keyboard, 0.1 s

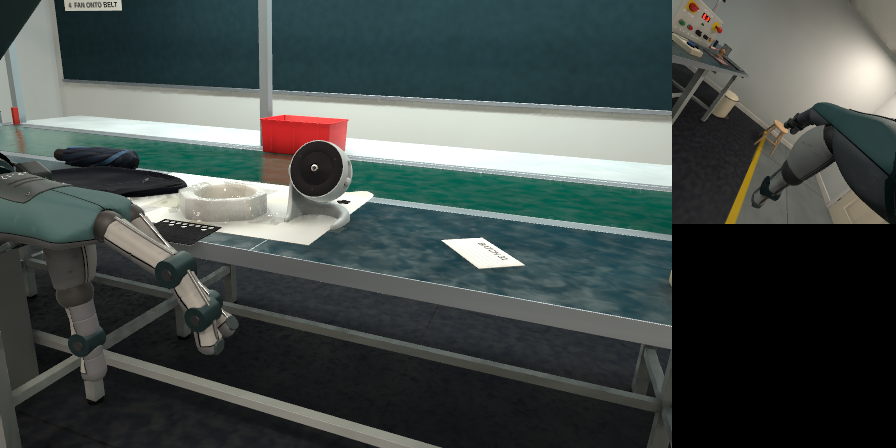R -114 174 291, 46 88 -13, 81 -48 -34, 96, tips 15 -12 123, 21 106 124, 4 106 125. Camera 280, 1 30 95, 100 -3 0

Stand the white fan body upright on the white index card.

-
